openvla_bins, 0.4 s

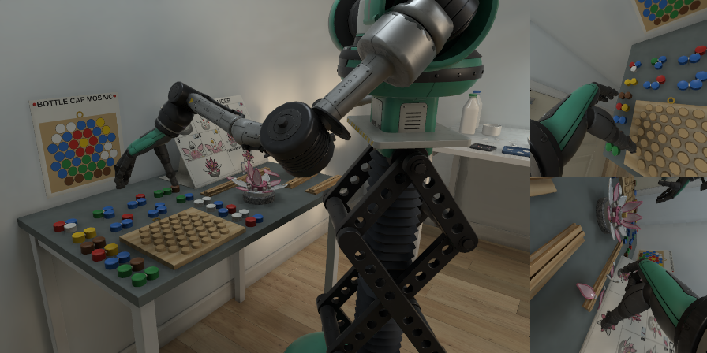R 40 -89 1434, -55 55 63, -60 26 -76, 71, tips 15 -12 123, 16 105 124, 6 43 74, -10 40 66, -21 39 60. L -272 11 921, 0 95 32, 100 0 0, 96, tips 15 12 123, 21 -106 124, 4 -106 125, -13 -107 122, -28 -104 102. Base. Camera 476, 1 -95 -32

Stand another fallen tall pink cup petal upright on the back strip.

129 140 131 128 128 128 137 128 140 129 128 114 129 128 128 128 128 128 128 128 128 128 128 128 128 128 128 128 255 128 128 128 128 128 128 128 128 128 128 128 128 128 128 128 128 128 128
